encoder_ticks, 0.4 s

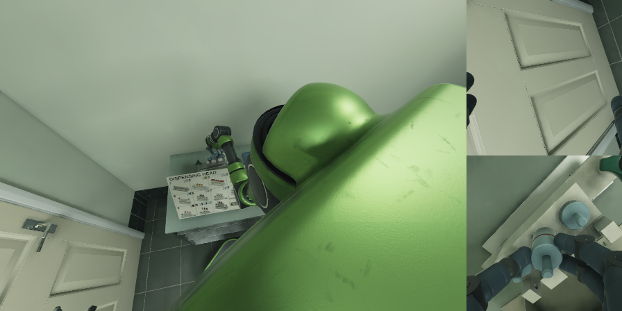R joints 32 12 87 28 -72 132, 530 -450 169, -3 0 -100, -97 -23 3, 21, tips 0 -19 145, 12 17 146, -12 20 146. L joints 36 -13 114 2 -96 -20, 427 421 184, 68 18 -71, -68 -18 -71, 126, tips 0 75 145, 12 -74 147, -12 -74 147. Torso joints 817. Base. Head -52 55. Camera 77 -58 992, 35 -45 -82, -79 -61 0
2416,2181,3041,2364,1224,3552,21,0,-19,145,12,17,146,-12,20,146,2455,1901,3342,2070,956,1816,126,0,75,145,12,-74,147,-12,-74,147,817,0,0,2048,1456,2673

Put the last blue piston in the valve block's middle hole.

2416,2183,3038,2364,1226,3552,1,0,-9,142,12,9,144,-12,9,143,2455,1901,3342,2070,956,1816,126,0,75,145,12,-74,147,-12,-74,147,817,0,0,2048,1457,2673
